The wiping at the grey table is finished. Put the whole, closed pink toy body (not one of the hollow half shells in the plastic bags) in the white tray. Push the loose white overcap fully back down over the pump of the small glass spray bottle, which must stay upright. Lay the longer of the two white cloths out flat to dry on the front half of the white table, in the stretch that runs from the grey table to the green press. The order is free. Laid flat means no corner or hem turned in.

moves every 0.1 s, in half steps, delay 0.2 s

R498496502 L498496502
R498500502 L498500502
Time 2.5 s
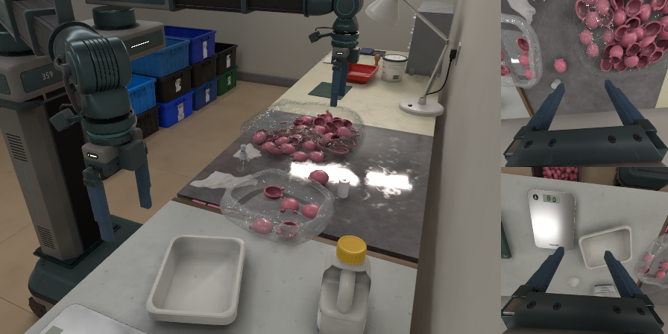C530 R453597377500600500540500592080e438534397 L560597514500600500540500592080e536534524

R500512502e502516500 L500512502e502516500
R500528502e502532500 L500528502e502532500
R500542500e500540500 L500542502e500540500
R498552500e500544500 L498552500e500544500
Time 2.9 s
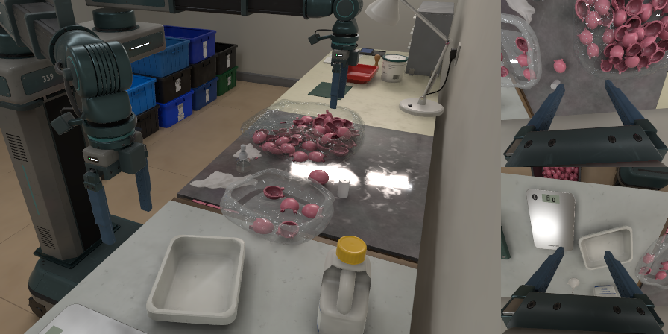C530 R453598377500600500540500592080e438535397 L560598514500600500540500592080e537535524

R498554502e500544500 L498554500e500544500
R498552502e500542500 L498552502e500542500
R498552502e500544500 L500552502e500544500
R500552502e500542500 L500552502e502542500
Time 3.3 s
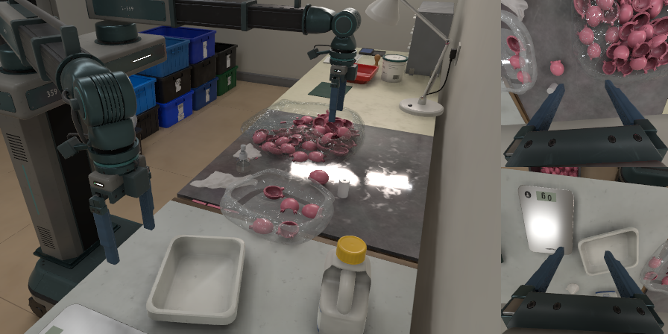C530 R453608377500600500540500592080e438545397 L560608514500600500540500592080e537545523

R500552502e502544500 L498552502e500544500
R500546502e502544500 L498546502e500544500
R498534502e500538500 L498534502e500538500
R498516502e500520500 L500516502e502520500
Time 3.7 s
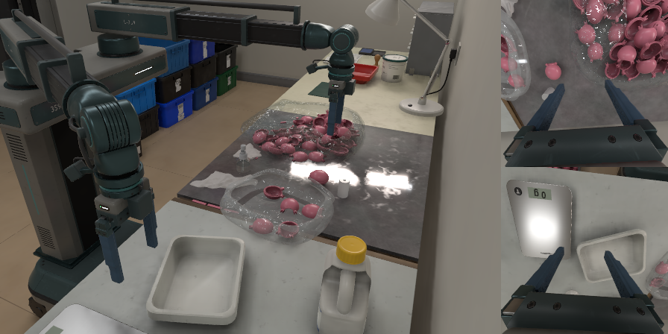C530 R454619377500600500540500592080e438555397 L560619514500600500540500592080e537555524

hold
hold
hold
hold
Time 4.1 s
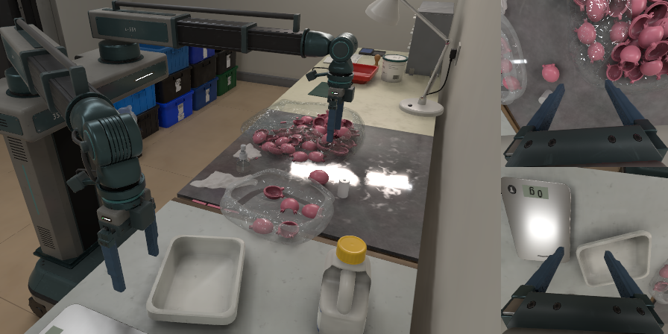C530 R453623377500600500540500592080e438560397 L560623515500600500540500592080e537560524

R500496500494504494500 L499496488500502500472
R502496498489510487500 L500496474500504500500
R502494498487516483500 L501496462500504500500
R504490496484518479500 L503496454500506500500
R504486496482518477500 L504496450500506500500
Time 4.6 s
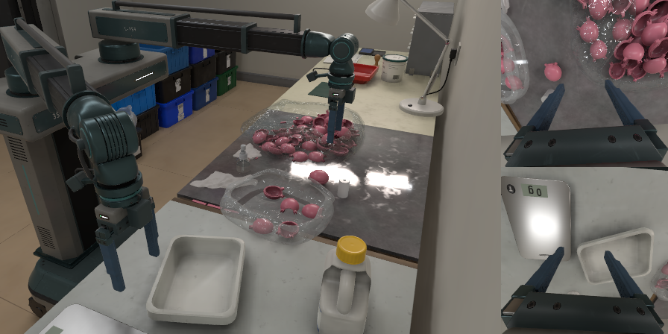C530 R454623377505600496543502590080e435560400 L560623511500600500541500591080e537560521

R504482496482518477500 L503496452500506500500
R504478496482520479500 L503496452498506500500
R502476496482520479500 L501496452498506500500
R502472496482518477500 L501496452500506500500
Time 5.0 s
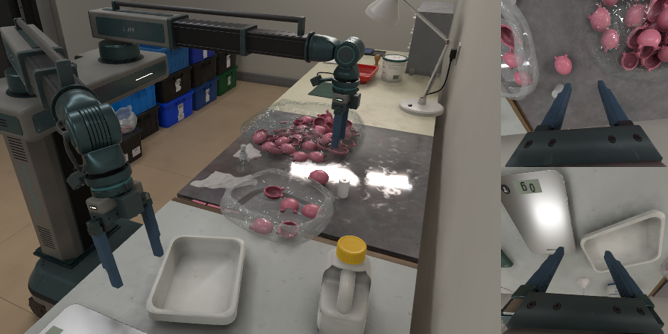C530 R455621376519596482556504583080e427560408 L561623501500600500545500589052e539560511

R502470496482518477500 L504496450500506500500
R502466496482518477500 L503496452500506500500
R502464496482518479500 L503496454500506500500
R500464498482518479500 L501496456500506500500
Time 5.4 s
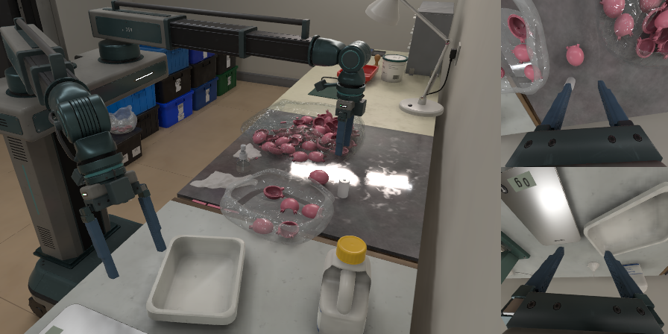C530 R456616375530590467567504574080e421560417 L562623491500600500549500587052e540560501

R500466498485516481500 L503496462498506500500
R500470498487512485500 L502496468
R502476498491508489500 L500496478500502500500
R500484500494506494500 L499496488
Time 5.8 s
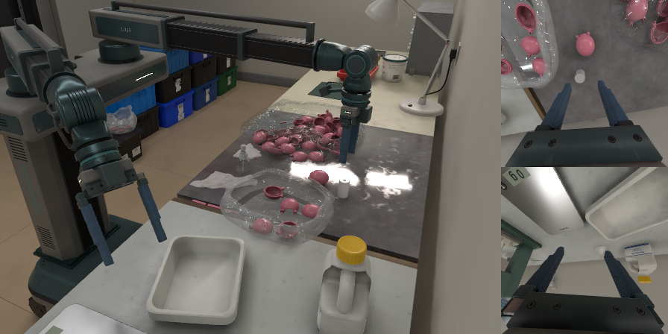C530 R456609373539577450578501563080e416560425 L563623480500600500553500585052e542560492

hold
hold
hold
hold
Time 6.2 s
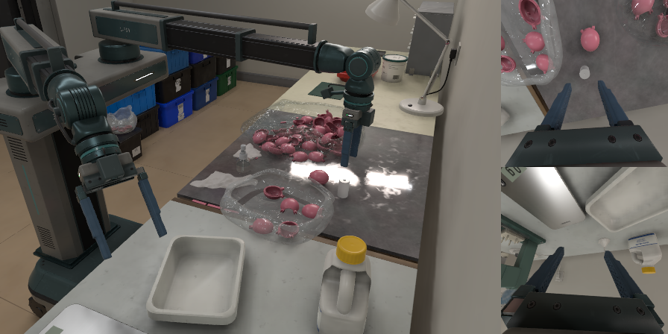C530 R456606373541573445581500559080e415560428 L563623476500600500554500584052e542560489

hold
hold
R498496504
hold
R498496502
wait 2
R500502502 L500502502
R500514502e502518500 L500514502e500518500
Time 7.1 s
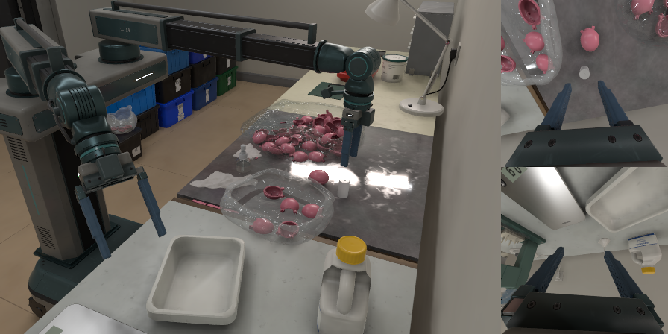C530 R456606373541573445581500559080e415560428 L564623476500600500554500584052e542560489

R498530502e502532498 L498532502e500532500
R498544502e502542496 L498544502e498542500
R498554502e505544492 L498554500e500544500
R500552500e507544492 L500554500e500544500
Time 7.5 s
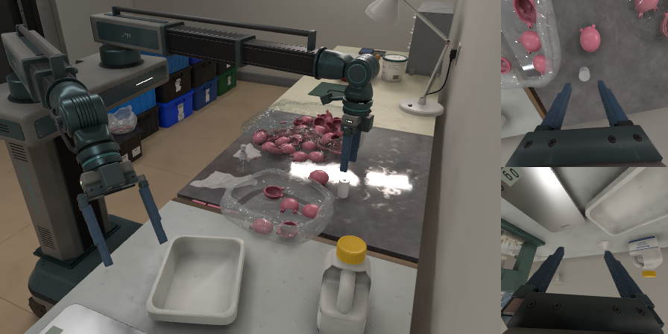C530 R456611373540573445581500559080e415564428 L563628476500600500554500584052e542564489

R500548502e502544496 L500552502e500544500
R498546502e502542500 L500552502e500542500
R498544502e500542500 L498550502e500542500
R500536502e498542504 L498542502e498542500
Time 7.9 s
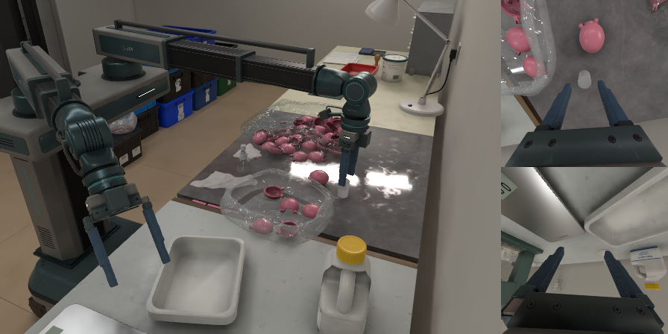C530 R456622373540574446581500559080e416574427 L564639476500600500554500584052e542574489

R500520502e498530506 L498526502e500530500
hold
hold
hold
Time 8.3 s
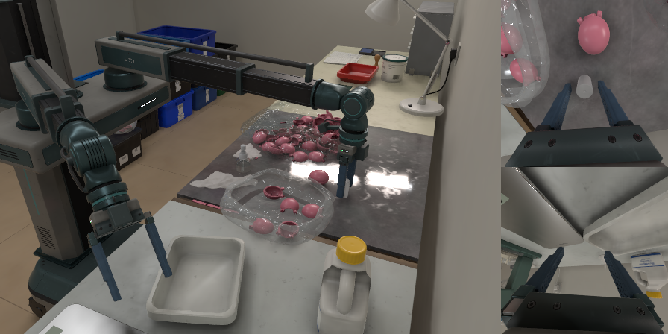C530 R456629373541573445581500559080e415583428 L563646476500600500554500584052e542583489

hold
L500496502500500500460
L500496502500500500460
L500496502500500500460
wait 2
L498496500500500498462
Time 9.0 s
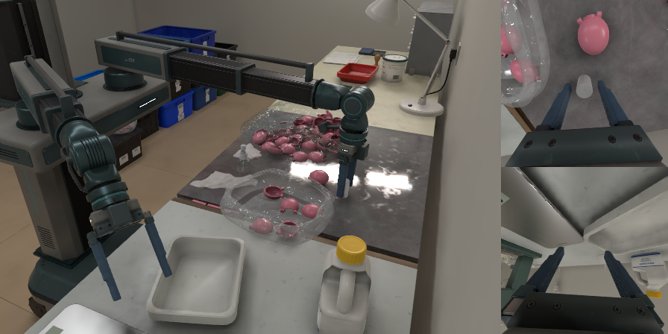C530 R456629373541573445581500559080e415583428 L563646476500600500554500584052e542583489

hold
hold
L500496502
hold
